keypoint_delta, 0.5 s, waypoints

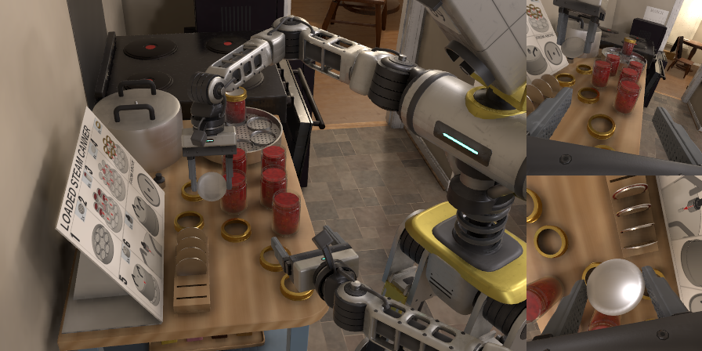R -105 728 977, 2 97 -22, -100 0 -10, 63. L 78 714 789, -32 17 93, 94 1 33, 94. Base. Camera 891, 0 59 81, 100 -1 0

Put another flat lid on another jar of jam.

R522546691508428377518429379 L500500500 B500500500
